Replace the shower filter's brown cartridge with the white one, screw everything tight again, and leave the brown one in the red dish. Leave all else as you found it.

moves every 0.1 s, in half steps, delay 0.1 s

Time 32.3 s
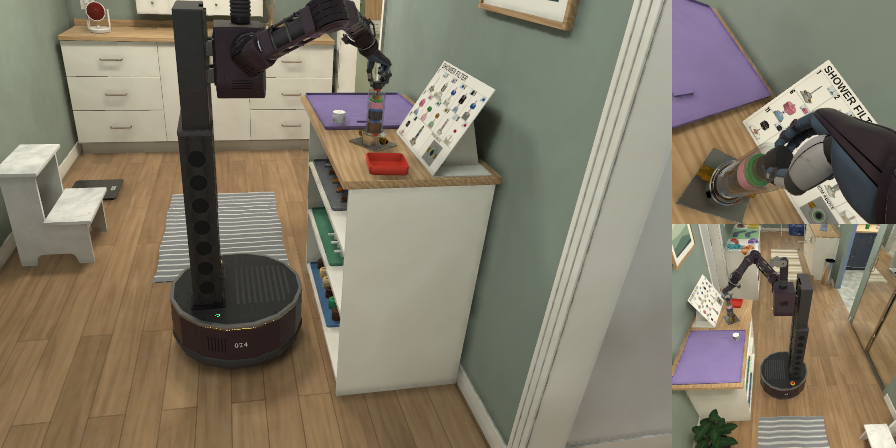C528 R542600692501600499577500564025t513522604i520558605m504561605r492534548l482534543e499542615

R498496501502402499500t500514496i499493498m500492497r500501499
R498496501500400500500t500512497i499495499m500493498l500501500
R498496501500394500500t500514496i499494499
R498496501500384500500t500519494i499492498m501491497r499501499e545554535
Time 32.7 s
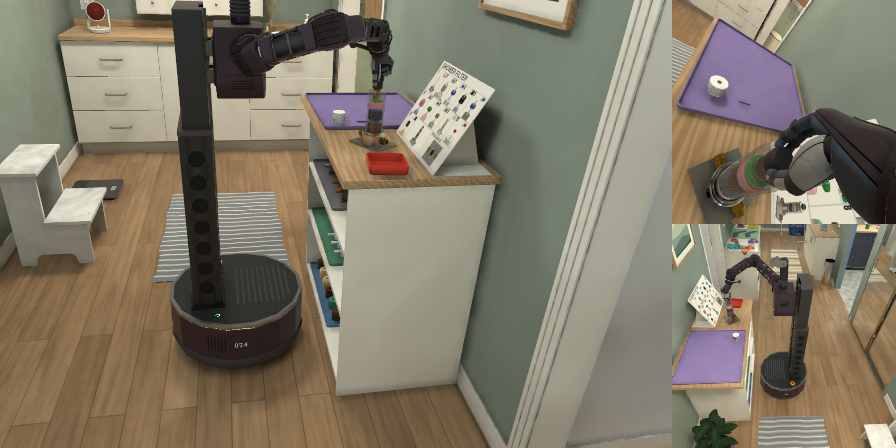C528 R541600692500600500518500598026t513520604i520558605m505560605r492535547l482535543e503553613

R498496501500378500500t501524491i499489497m500489496
R497496504500384500500t501527490i498487496m500487495e546518575
R498496505502424499500t501528489m500486495
R497496506500466500500t501532487i498483495m500482494
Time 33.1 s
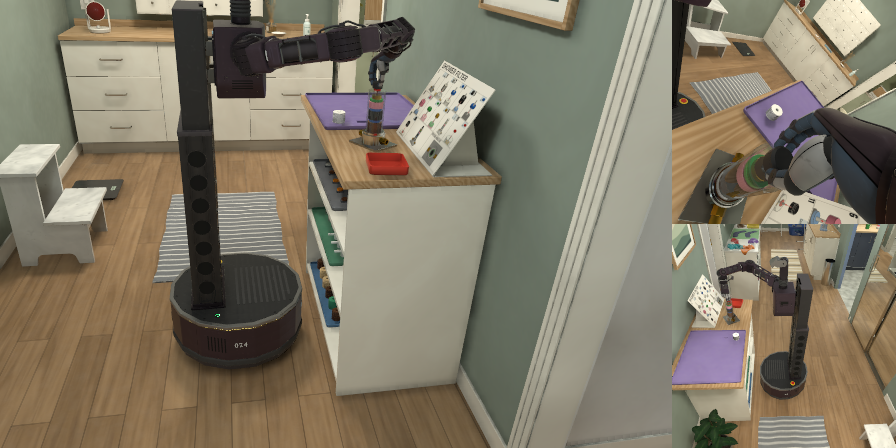C528 R540600692500600502449498586024t514521604i520557605m505559605r491536547l482535543e511558624

Rt500531487i498484495m500484494
Rt499528489i498486496m500486495
R497498504500500500500t498522493i498491498m500491497
Rt498520494i499493498m500492498
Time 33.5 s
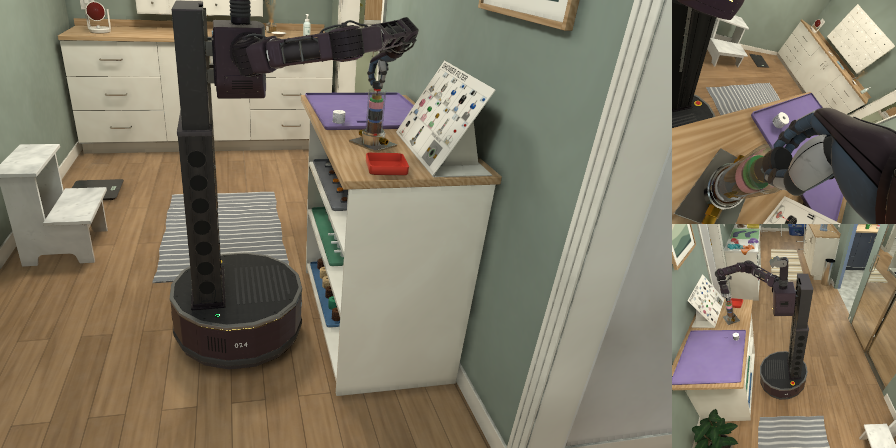C528 R540600692499600502446498584024t514520604i520556605m506558605r491536547l482535543e511559625

hold
hold
hold
R497498504497502499500t499511498i499495499m500495499
R497498504496512497500t500501500i500499500m500499500
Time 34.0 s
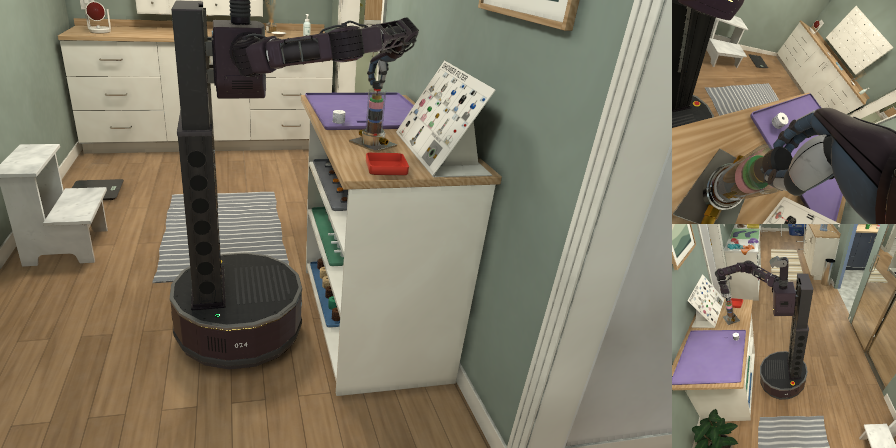C528 R540600692499600503447497584025t513520604i521556605m506559606r491536547l482535543e511559625

R497498504495552498500t500498500i500502500m500502500
R497500504496596500500t500497500i500504500m500504500e459472438
R495500503498618501500t500492500i499510500m500509500r500500501l500500501
R495498503502620499500i499510500m500507500r500499503l500498502
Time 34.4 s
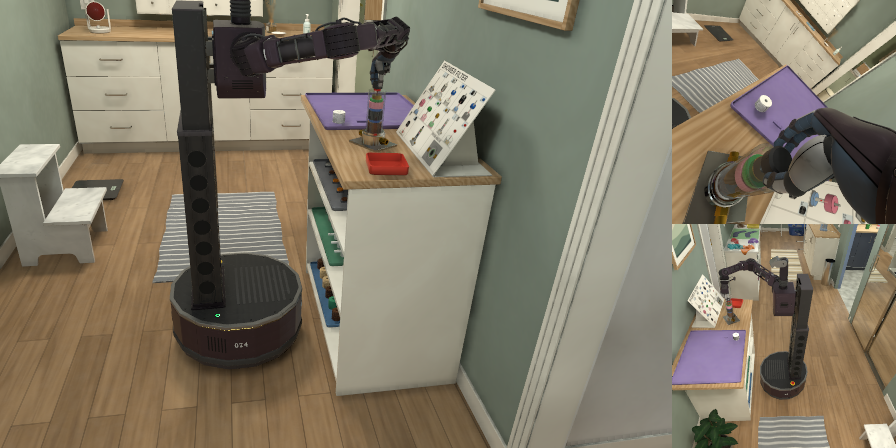C528 R541600693500600500508500600038t513514605i521563605m506565606r491536547l481535543e505554616

R496498505502610499500t500495500i499507500m500504500l501498505e455436477
R497498506502600499500t499500500i499502500r500498505l500499503
R496500505500594500500i500499500r500500504e475434516
R497500504500594500500l501499502e495468519
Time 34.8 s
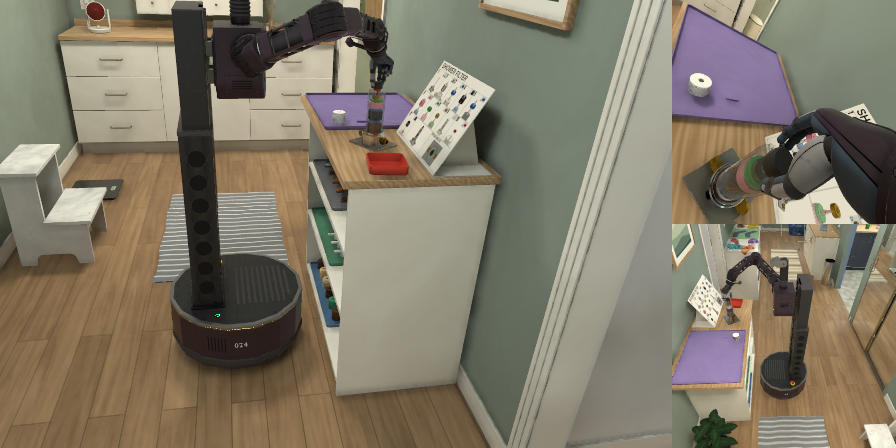C528 R541600693501600500564499577043t513511605i520567605m506567606r491534552l481534547e498541615

R499500503500598500500t500501500r500500503l501499503e515494526
R502498503499604498500r500500502
R502498503499618498500e521458582
R500498504499626498500r500500501l500500501e512438612
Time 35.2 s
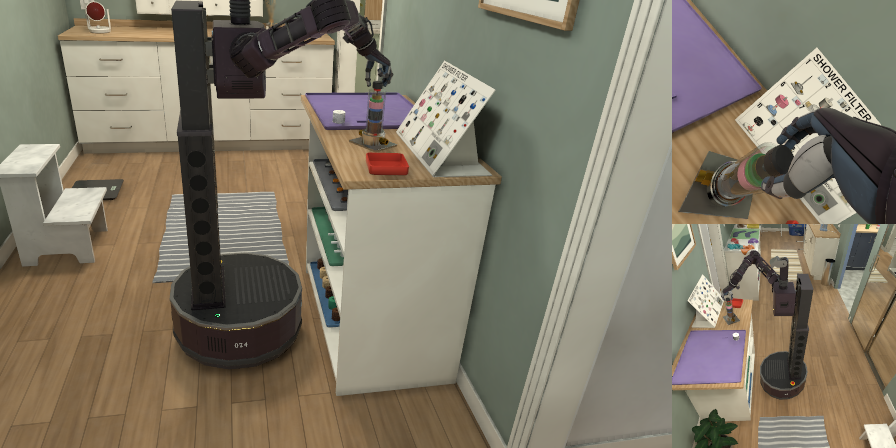C528 R542600692500600500599500516042t512512605i520566605m506567606r491534555l482533550e501537624

R500500504498630501500m500499499e493418644
R501500502498628501500t500505500i500495500m500494499e477418660
R501498497497630499500e479450647
R499496498497608499500t500506500i500493500m500494500
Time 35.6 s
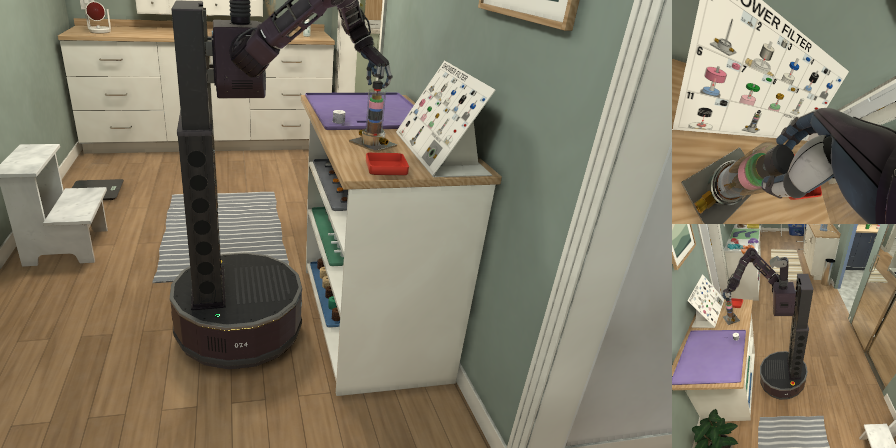C528 R542600691500600500574500433035t513515605i520563605m506563605r491534555l482533550e498523652

R498498501497560499500t501514497i499494499m499494499r500500499l500500499
Rt503527491i498488497m499487496r500500497l501500498
R496500500500500500500t505541479i497480493m499479491
R496500500500474500500t506543474i497477491m499477489l501500498
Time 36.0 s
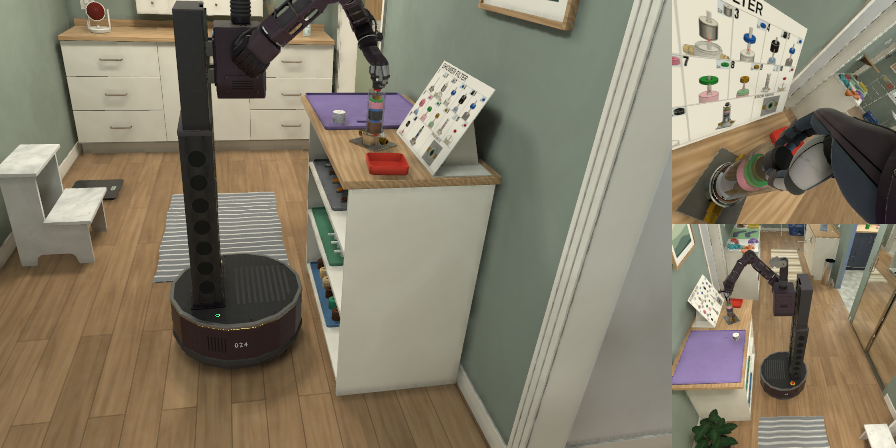C528 R542600691500600499554499416025t514522604i519559605m505561605r491534553l482533548e499524659

R496498500500430500500t506544472i497475490m499475488r500500498l501500498
R496498500500392500500t505541475i498477491m499477489r500500498e486490414
R493498499501374502500t502537480i501480493m501479491r500500498l500500498e497516376
R492498502501368502500t499532484i503483495m502483493r500500498l500500498e514564345
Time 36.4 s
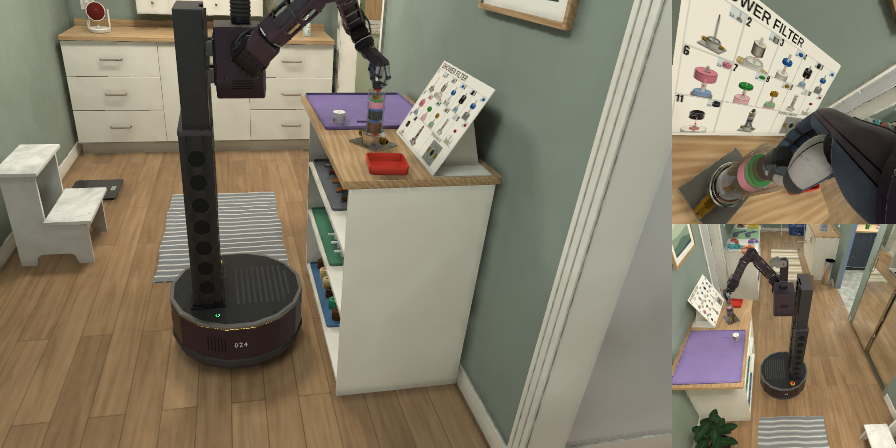C528 R542600691501600499593499464022t517524603i517559605m501559604r492534551l483533546e498524644

R496498500501368502500t496526489i501486496m504487495r500500498e515594343
R496498500502374499500t496519492i499490497m501489496r500500498l500501498
R496498500502384499500t495513496i500494499m501493498r500501498
R496498500500392500500t496510497i500496499m501494498r500501498
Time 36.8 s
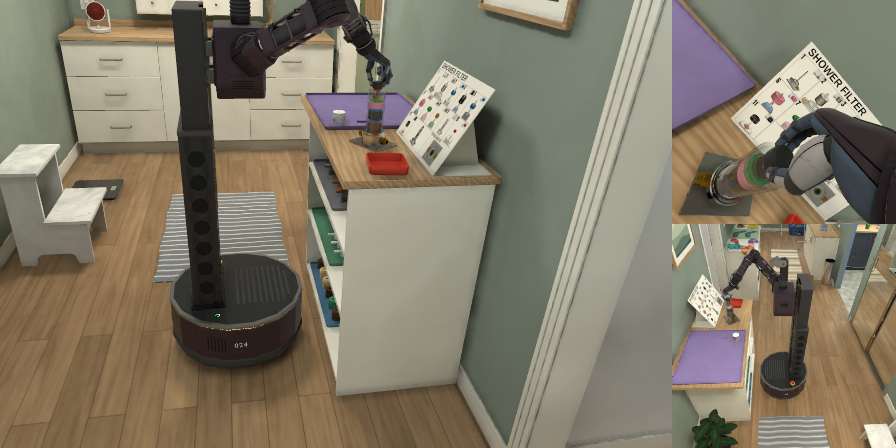C528 R542600692501600500588500547025t512522603i520558605m505561605r492534549l482534544e499539618

R497498499500398500500t499513496i499494498m500492497l500501499e498544460
R500498500502400499500t500515495m500491497r500501499
R500498500503400501500t502523491i499490497m499487495
R500496500501394502500t505536482i498484495m499481492
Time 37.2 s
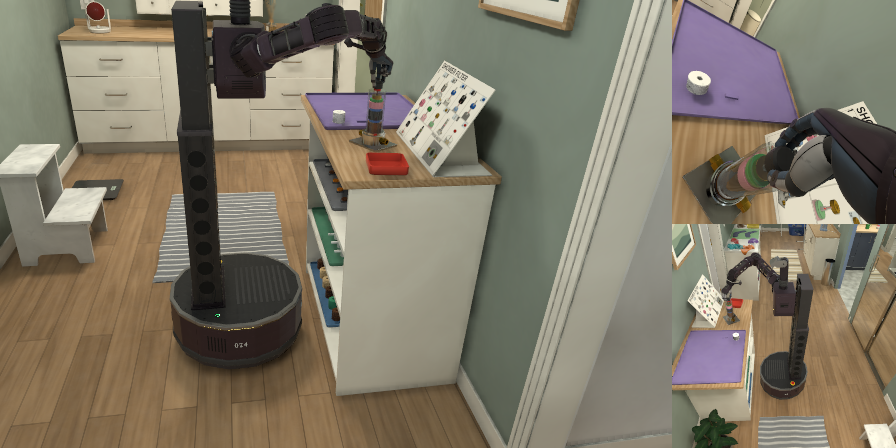C528 R541600692501600500538500592025t511522603i520558604m505561604r492535548l482535543e500550612

R501496502501386502500t507544473i497478492m499476489e544552533
R501496502501378502500r500501499
R500496504503380501500t504537481i498481493m501479491e548524574
R501496506503422501500t499513496i501493498m504492497r499500500
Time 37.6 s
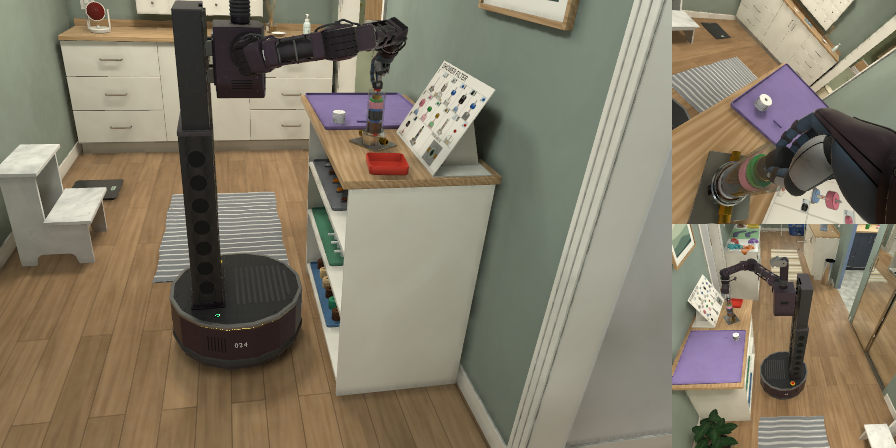C528 R540600692500600501460500591022t514523603i517558604m499558604r492536547l482535543e509558622

R499496507501478502500t497498500i501501500m504503501r500499500
R496496505500544500500t497497500i501503500m501505500e481486470
R496496505499594498500t497496499i501505500m501507500
R496496505500618500500t498493500i501508500m501508500r500500503l500500502e448458435
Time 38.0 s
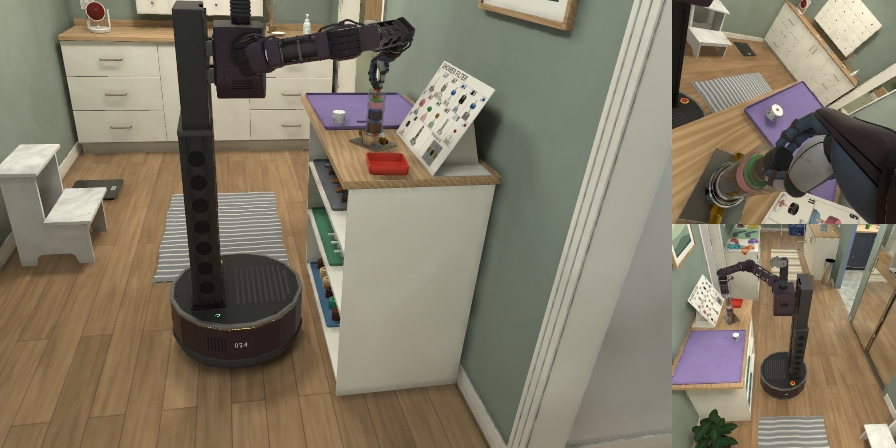C528 R541600692501600500476500597031t512518604i520560604m503563604r492535547l482535543e507556619

R496496505500620500500t499492501i500505501m502503501r500499503l500499503
R496498505503612501500t500495501i500503501r500499507l500499505
R497498506502602499500t501498501m501499501r500499505e462424501
R496498505502594499500e474432519
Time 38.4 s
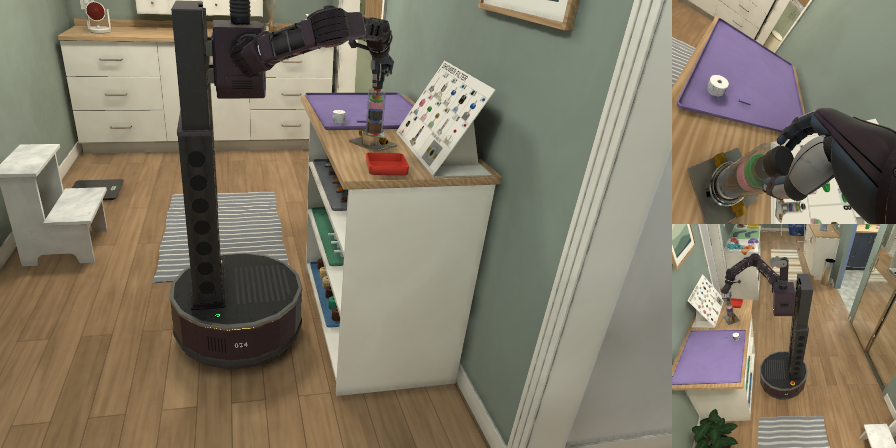C528 R541600692501600500551499586042t512512604i520566605m505566605r492534553l482533548e498544614

R497498504500594500500t501501500r500500502l500500501e494464522
R499500503500598500500i500501500l500500501e513492527
R504500503500606500500
R505498504500616500500l501499502
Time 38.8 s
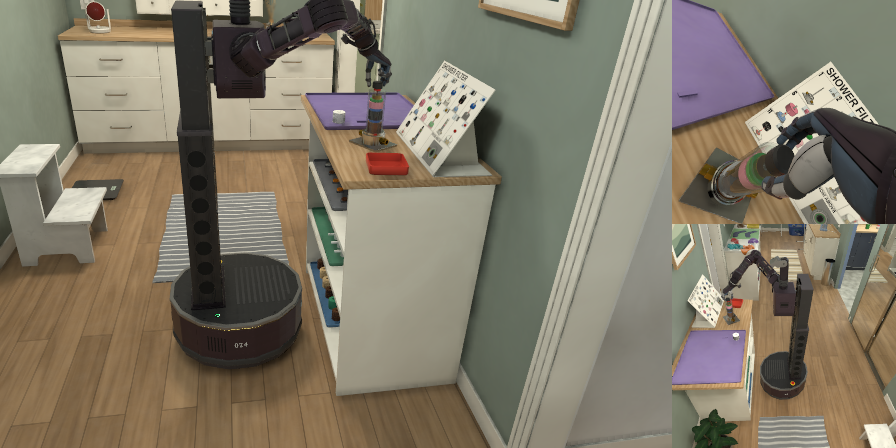C528 R542600691500600500594500535041t512513604i520566605m505566605r492534555l481533549e499538620

R503498505499626498500e516442610
R500498504497628499500l501500501e497422642
R501498502497632499500t500505500i500495500m500495500e477420660
R500496500497630499500e481452646
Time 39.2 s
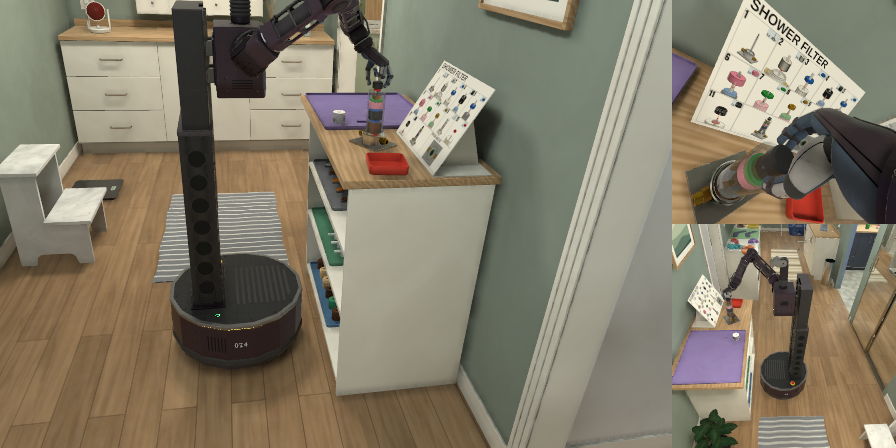C528 R542600691500600500587500451040t512513604i520566605m505565605r492534555l482533550e499525645

R500496500499608498500t500506500i500493500m500494500
R498498501497560499500t501514497i499494499m500494498r500500499l500500499
Rt503527491i499488497m500487495r500500497l500500498
Rt505541479i498480493m499479490
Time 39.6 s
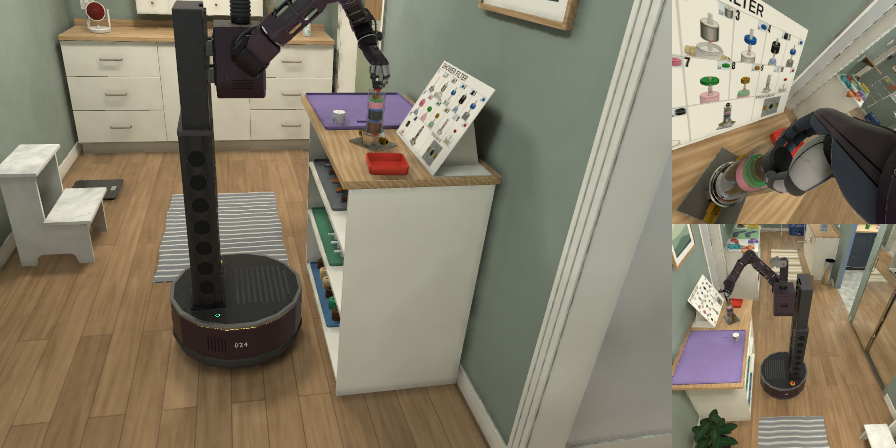C528 R541600690500600499554499416026t513521604i520559605m505560605r492534554l482533549e499524659

R497498502500476500500t508548468i497474489m499474487l500500498
R497498502500430500500t508547469r500500498l500500498e487488448
R497498502501390502500i496473489m500473487r500500498
R495498503501374502500t506543474i498475491m501476489r500500498l501500498e497518376
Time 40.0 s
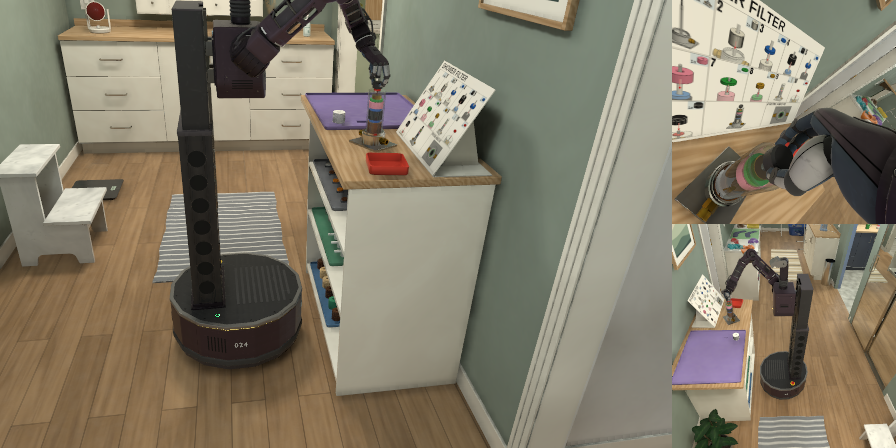C528 R542600691500600499583499445024t513522604i520559605m503559604r492534551l482533547e497522650

R496498505501370502500t504538481i497479493m501480492r500500498e515564347
R496498505503370501500t504531486i494485495m499483493r500500498l500501498e515590347
R496498505502376499500t508524491i493490497m496486495r500500498l500500498
R496498500502386499500t508516496i497493499m500491498r500500498l500500498
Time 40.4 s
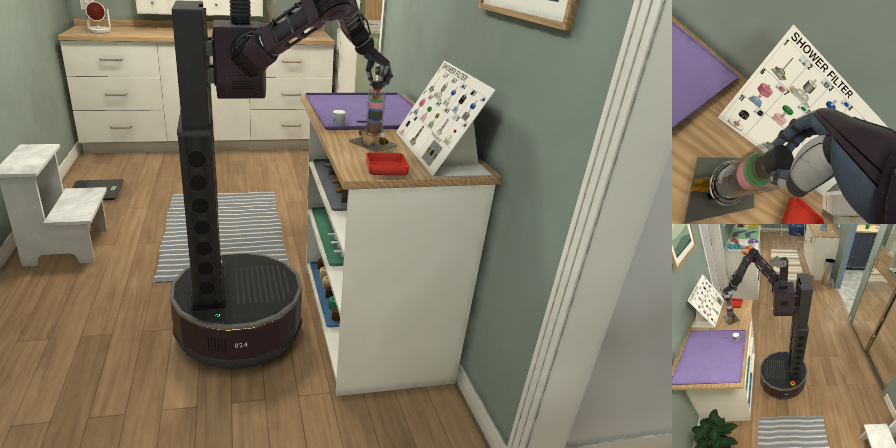C528 R542600692501600500595499530025t510522604i521558605m505560605r492534549l482534545e499536622

R495498503500394500500t507511498i498495499m501494499r500501498l500500498
R495498503500398500500t505508499i498496499m501495499l500501499e498548460
R495498503500402500500t503508499
R495498503500400500500t502509498r499501500
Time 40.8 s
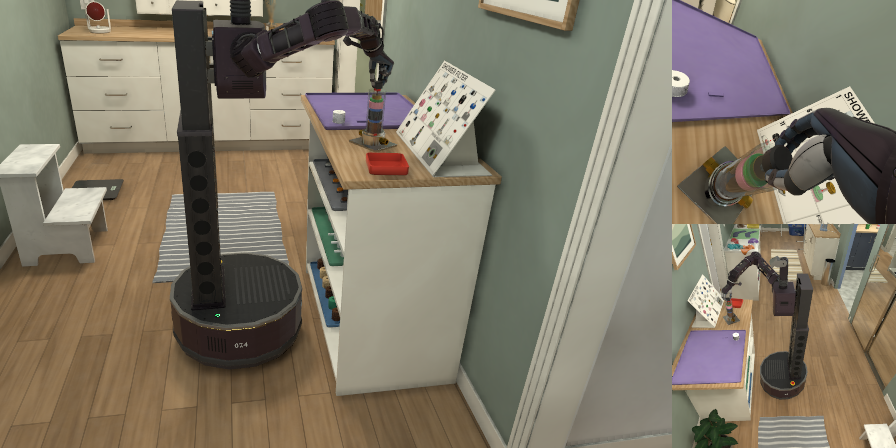C528 R542600692501600500553499585027t513520605i519559605m505560605r492535547l482534543e499546613

R494500501501392502500t502515496i499492499m500493498
R494500501501384502500t503524492i499488497m500489496e543554531
R494500501501378502500t503531487i499484495m500485494r500501500
R494498501500380500500e548522574
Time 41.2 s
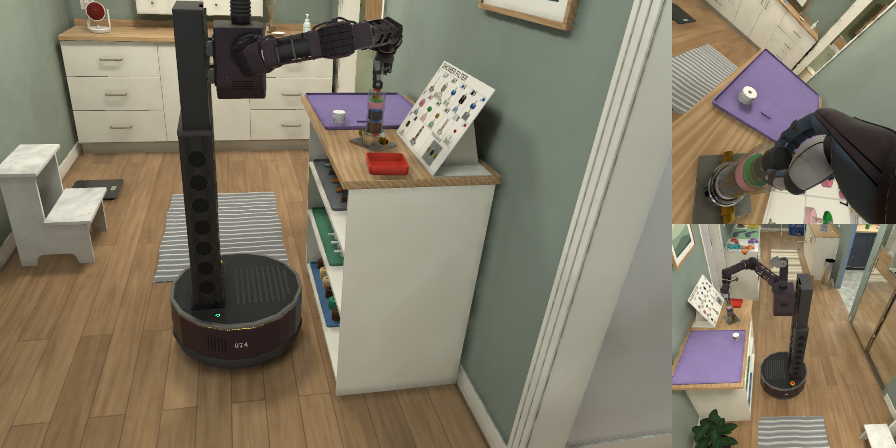C528 R541600692500600501480499598026t514521604i519559605m504559605r491535547l482535543e507557618

R494498501500418500500i498484495m500485494
Rt503530488
Rt502527490i498487496m501487495
Rt501523492i499489497m501490496r500500499
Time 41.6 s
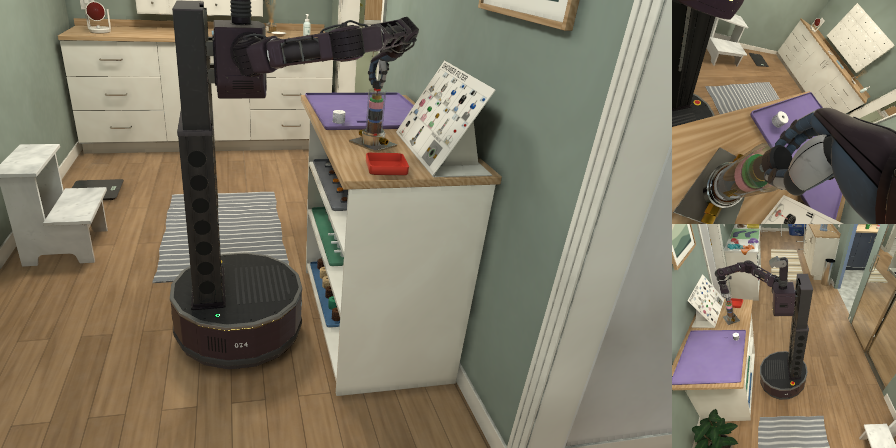C528 R541600692500600502446498584025t513520604i519558605m504558605r492536547l482535543e511559625

Rt501519495i500491498m501492498l500501499
R497498502500500500500t500517495i500492498
hold
hold
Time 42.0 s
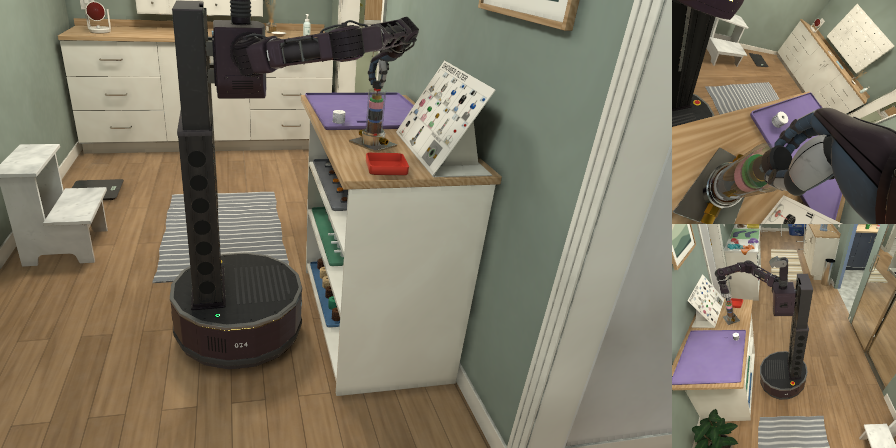C528 R541600692500600503446498584026t513520604i520558605m505559605r492536547l482535542e511559625

hold
R497498502500500500500
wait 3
R495498503497502499500t500513497i499494499m501494498
R494498501497512499500t500504500i500498500m500498500
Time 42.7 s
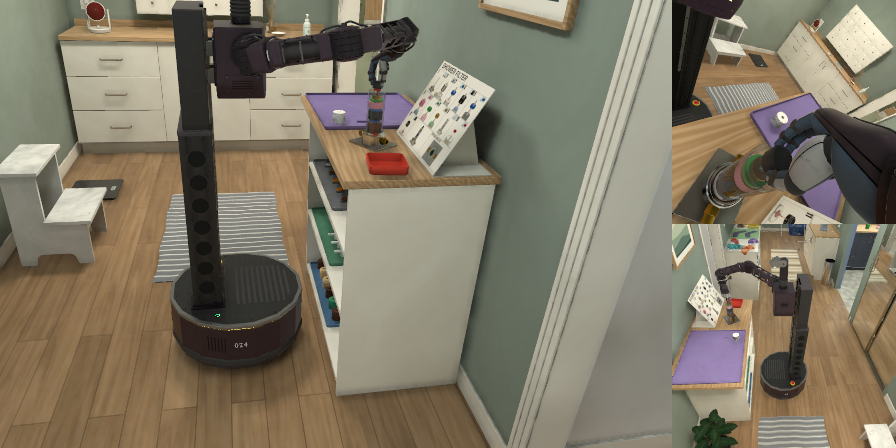C528 R541600693500600502447498585026t513520604i520558605m505559605r492536547l482535542e511559625

R494498501497552499500t500499500i500501500m500501500
R494498501498596501500t500497500i500504500m499504500e460478437
R495498503500618500500t501495500i500506500m500506500
R497498502502618499500t501494500i500508500m500507500r500498502l500499501e449446453
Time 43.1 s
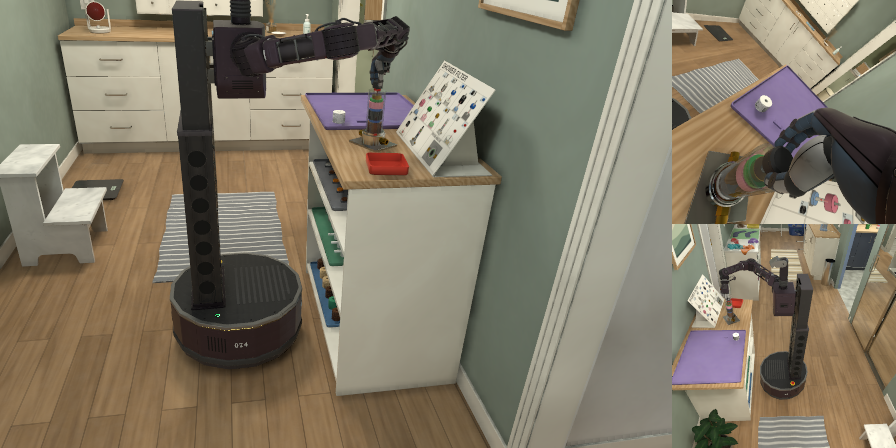C528 R541600692500600500498500600033t512516605i520561605m504563606r492536547l482535542e505555616

R498498505502612499500i500505500m501504500r500498505l500499503
R498498505502602499500t500498500l501498506
R498498505502598499500
R497498504500596500500r500501504l500499502e493458524
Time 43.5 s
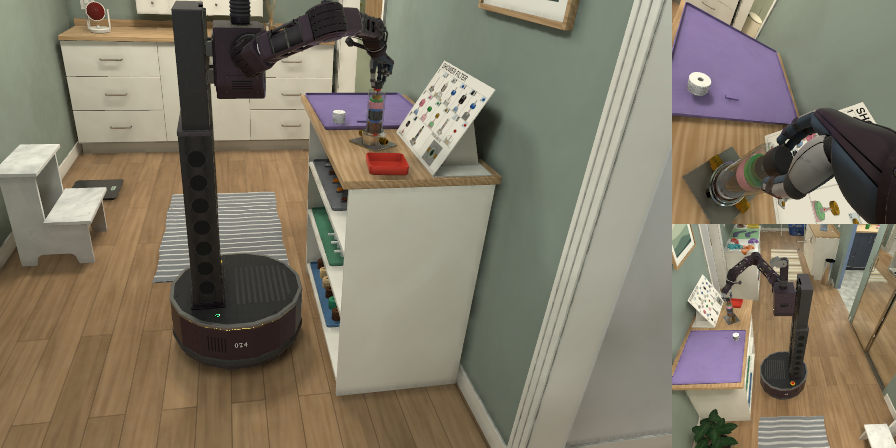C528 R542600692501600500565499576042t512512605i520566605m505567606r492534551l482533547e497541615

R500498504500600500500l500500501e516492528
R503500505500608500500l500500501
R503500505499618498500r500500502l501499502
R501498506499626498500l500500501e512438615
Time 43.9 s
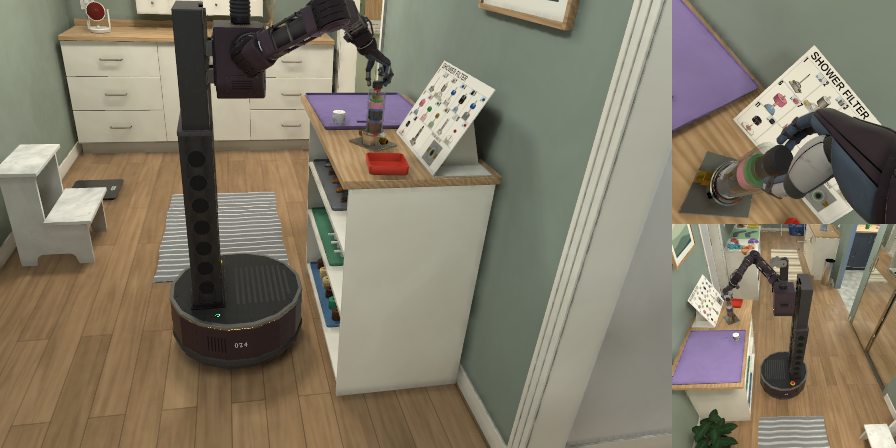C528 R542600691500600500599500514042t512512605i520566605m505567606r492535555l482533549e501537624

R498498505499630498500l500500501e490414646
R500498500497632499500t500505500i500495500m500494500e473416662
R501496497497632499500e482452648
R500496500497604499500t500504500m500496500
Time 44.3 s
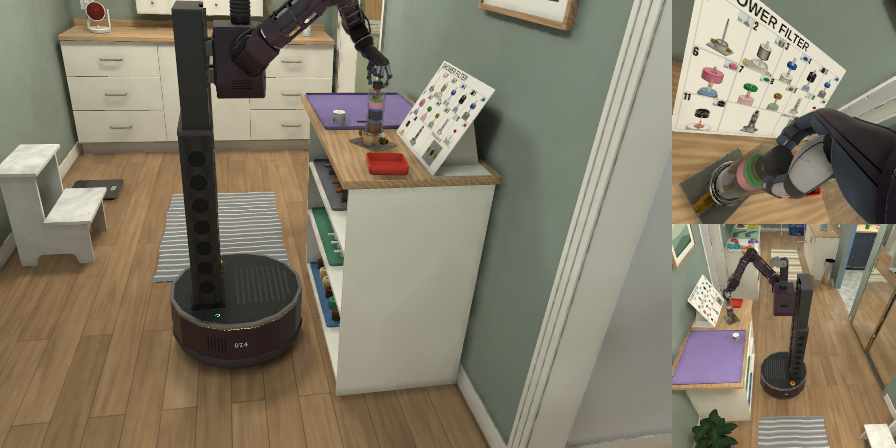C528 R542600690501600499573499431035t512515605i520563605m505562606r492534555l482533550e498523653

R499498503500554500500t501516497i499492499m500493498r500500499l500500499
Rt503530490i498486496m499486494r500500497l500500498
R496500500500500500500t506543477i497478492m499477489l501500498
R496500500498472501500t508548468i497475490m499473486l501501498
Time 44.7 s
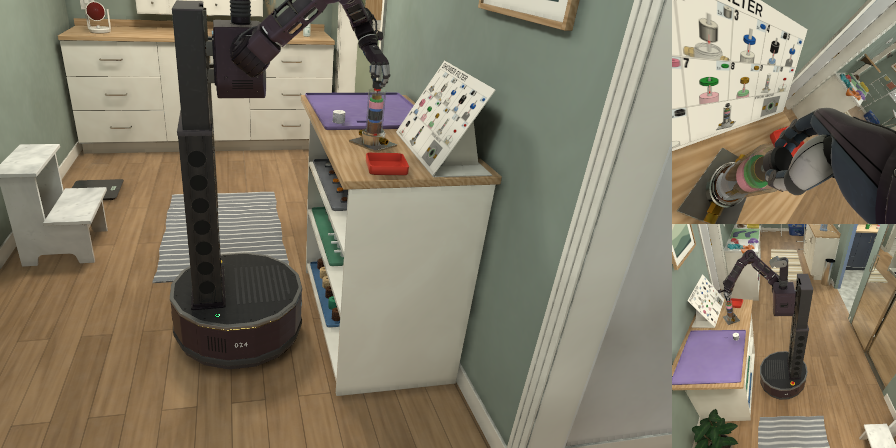C528 R542600691501600499555499416025t513522604i520558604m505560605r492534553l482533548e499524659

R497498502498424501500t506546470i497476490m499475487r500500498l501501498e488488445
R494496501500386500500t505544472m499474488r500500498
R494496501500372500500t502539478i498480493m501478491r500500498l500500498e497520371
R492496502501370502500t498532484i502482494m500482493r500500498l500500498e516570344
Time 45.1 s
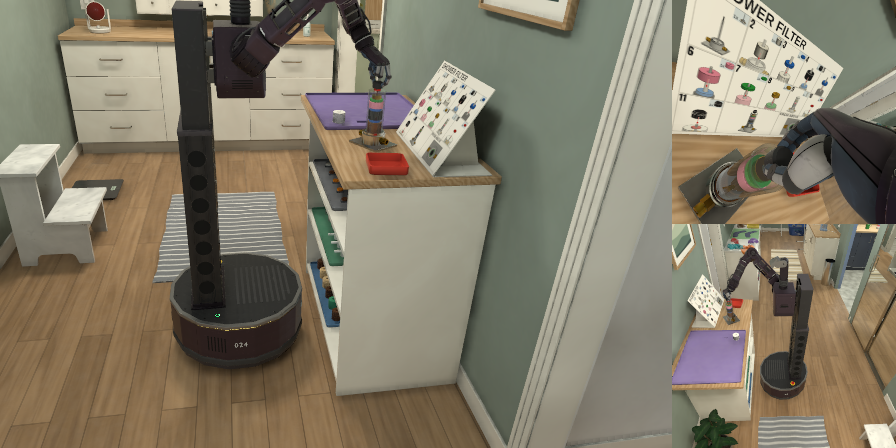C528 R542600691500600499594499466022t518524603i516558604m505559605r492534551l482534546e498524643

R494496501503368501500t495526489i502485496m499485495r500500498e513592344
R496498497502376499500t494519494i500491498m500488497r500500498l500500498
R497498499501386497500t494513496i500495499m501491497r500500498
R497500499502394499500t494509498i500497500m501493498l500501499
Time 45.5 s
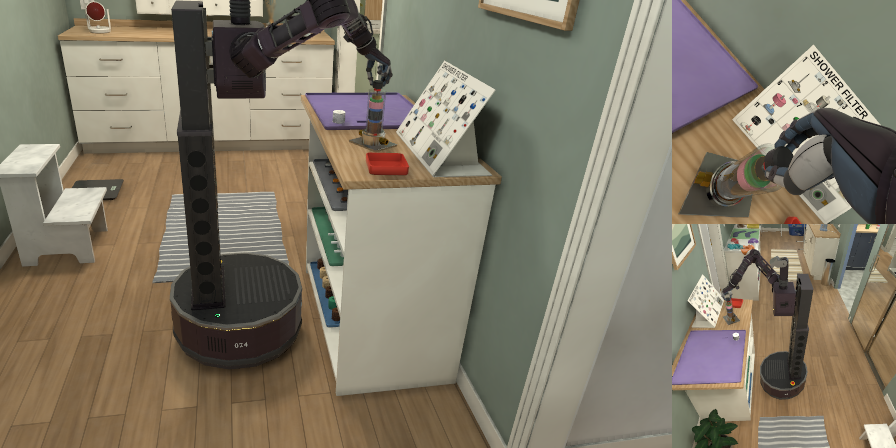C528 R542600692501600499587500549024t513522604i520556605m505560606r492534549l482534544e499539618

R501500497503396501500t496506498i500499500m500494498r500501498l500501499e508580449
R503500496502396499500t499505499i500501500m500495498
R503500496500394500500t500506499m500494498
R502500499501388502500t501511497i499497499m499491497r499501500
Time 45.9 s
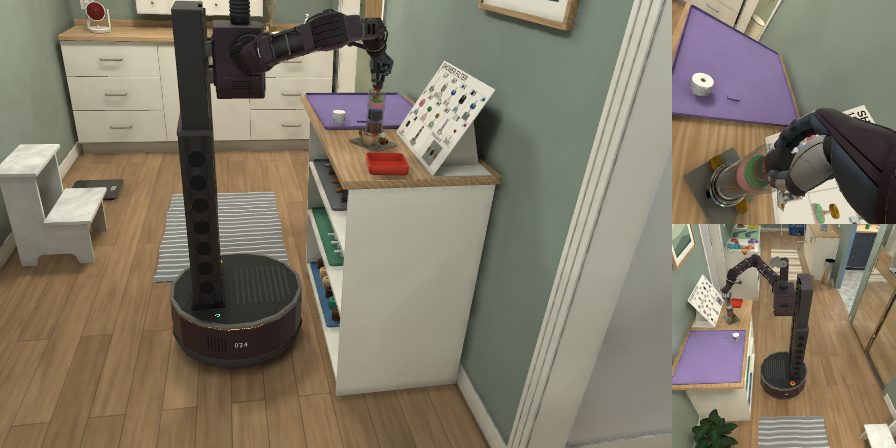C528 R541599692501600500533500594026t511521604i520558605m506561606r492535547l482535543e501553612

R503500501501382502500t501521493i499491498m499486495r499501501l500500501
R503500501501376502500t503531487i498486496m499481492e551538567
R501498502501386502500t502532486i498485495m499480492e541498578
R500494504501422502500t502531487m499479492r500500499e521458566
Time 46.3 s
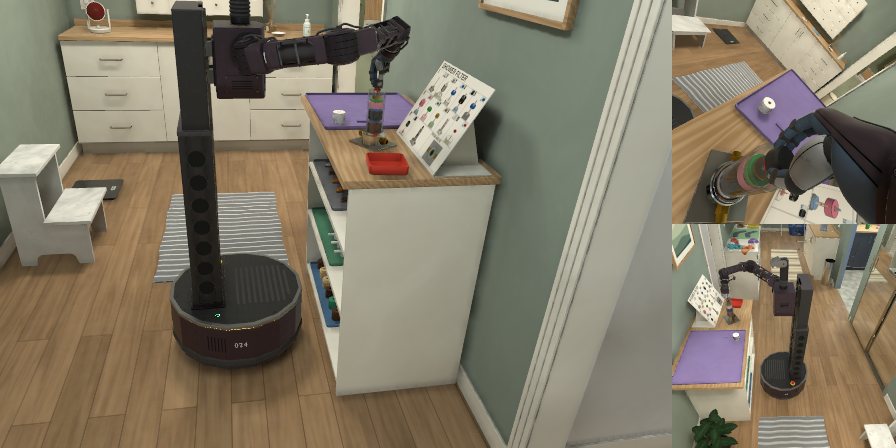C528 R540600692500600501448499586023t512523604i520556605m505560605r491536548l482535544e510559623

R498492505501458502500t502528488i498487496m499481492l500500499e505448545
R498492505500484500500t501525490i498490497m500484494e498464524
Rt501520494i499494499m500488496
Rt500514496i499497499m499490497
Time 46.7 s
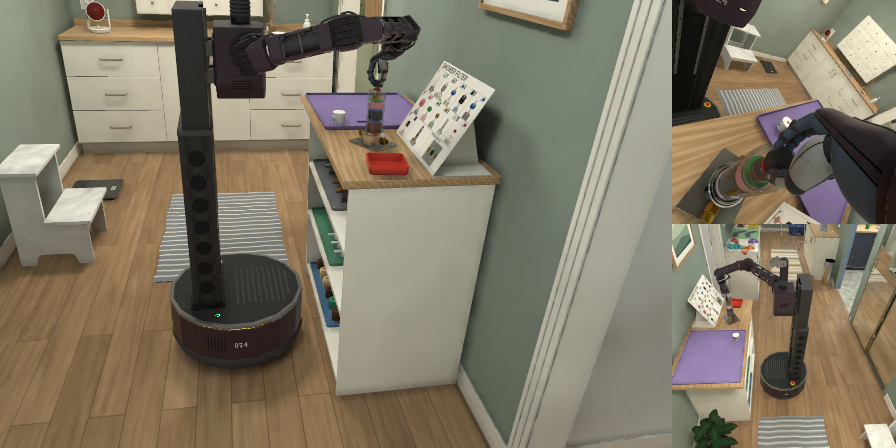C528 R540599692500600501439499579023t512522604i520556604m506560605r491536547l481535543e511552629

Rt500509498i499499500m499493498
Rt499506499i499500500m499494498
R497488504500508500500t499505499i500501500l501500501
R497476506500518500500t500509498i500499500m500493498r500500501
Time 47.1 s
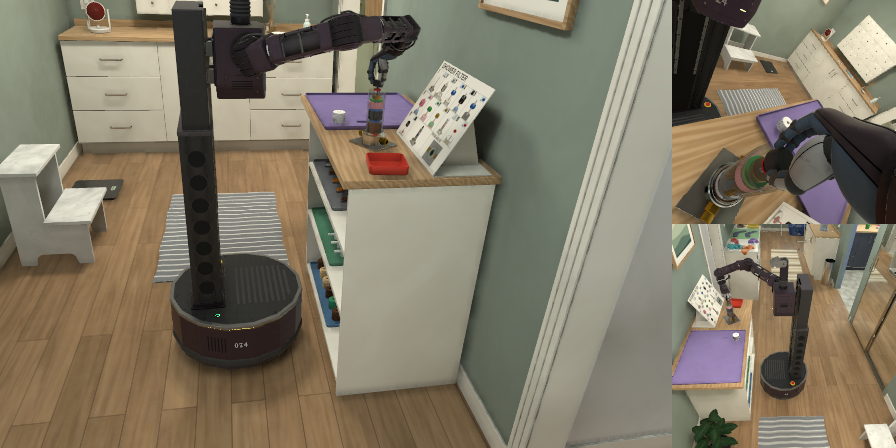C528 R540598692500600501440499580026t512520604i520557605m505560606r491536547l481535543e511552629

R501472522499530498500t501515496i500496499m500490497
R507478544501540497500t502523493i499492498m500487495
R511496565500566496500t502524492i499491498m500485495r500500499
R513516580498594492500l500500499
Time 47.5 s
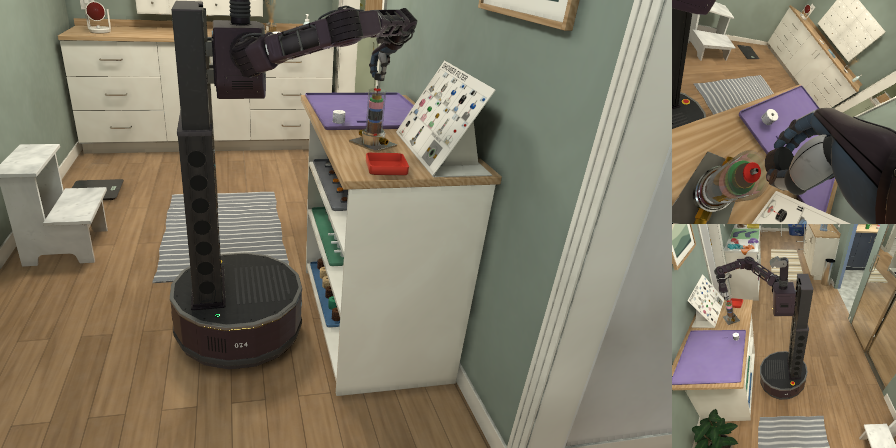C528 R542595700501600500466500594023t512522604i520556605m505560606r491536548l482535544e509548629

R510530584498610492500t502521493r500501499
R506534581500614491500t501518495i499494499m499488496e469404563
R505530566501598490500t501515496i499496499m499489496e460390596
R501524547501574493500t501511497i499498499m500491497e452398614
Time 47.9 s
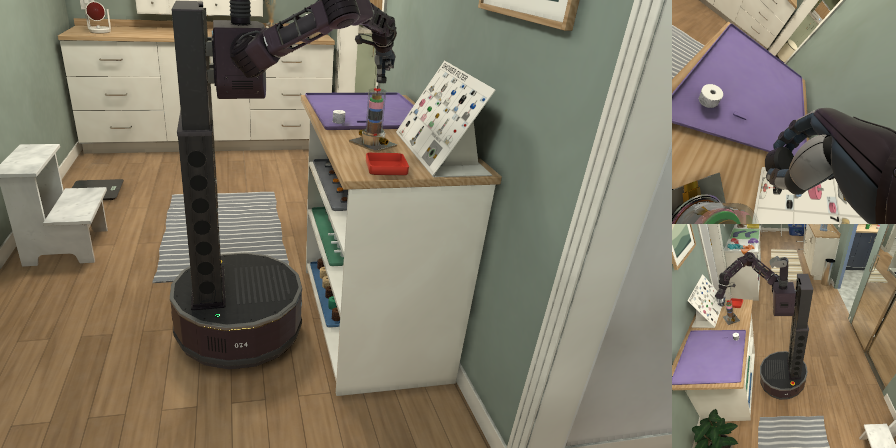C528 R546601715505600496538502592023t512522604i521556605m505560606r492536547l482535543e504532641

R502522536501560493500t501508499i499500500m500493498e457428611
R503522530499556494500t500506499i499500500m500494498e469460595
R505526541500558496500t500507499m500493498r500499501l500500501e484486594
R510540563499566494500t500508498e497512609
